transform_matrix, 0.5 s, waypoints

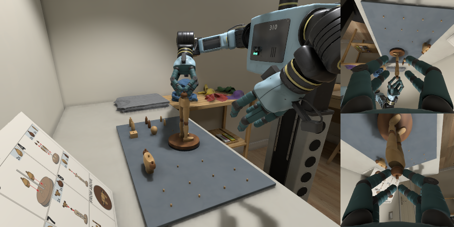R 458 39 1014, 18 57 -80, -94 34 3, 20, tips 19 -19 131, 19 18 131, -19 9 128, -19 -9 128. L 382 320 1005, 16 -65 -74, 97 24 0, 34, tips 19 25 131, 19 -26 132, -19 -25 131, -19 25 131. Base. Camera 634 685 1165, -18 -93 -34, -98 19 -2
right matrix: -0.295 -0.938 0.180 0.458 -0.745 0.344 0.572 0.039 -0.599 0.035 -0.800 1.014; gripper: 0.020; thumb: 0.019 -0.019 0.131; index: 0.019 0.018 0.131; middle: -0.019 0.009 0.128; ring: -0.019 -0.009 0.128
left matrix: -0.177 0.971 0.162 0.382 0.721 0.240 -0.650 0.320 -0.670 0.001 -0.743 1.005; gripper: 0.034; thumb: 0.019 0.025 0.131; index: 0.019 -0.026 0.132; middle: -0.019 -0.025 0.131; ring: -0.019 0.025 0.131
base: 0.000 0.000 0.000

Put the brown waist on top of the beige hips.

right matrix: -0.295 -0.938 0.180 0.458 -0.745 0.344 0.571 0.039 -0.598 0.034 -0.801 1.013; gripper: 0.018; index: 0.019 0.017 0.130; middle: -0.019 0.010 0.128
left matrix: -0.177 0.971 0.162 0.382 0.721 0.240 -0.650 0.320 -0.670 0.002 -0.743 1.005; ring: -0.019 0.024 0.131
